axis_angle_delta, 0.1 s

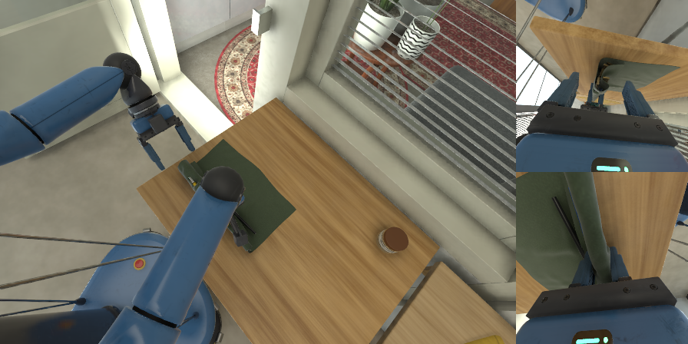R 392 -31 24, 0 9 -100, -100 1 0, 29. L 389 156 69, 0 -68 -73, 100 1 -1, 80. Base. Camera 293 -200 679, 35 27 -90, 76 -65 9

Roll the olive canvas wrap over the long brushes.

right position: 0.0 0.0 -0.3; rotation: 0.05 0.99 -0.10 0.1; gripper: 2.6
left position: 0.0 0.0 0.0
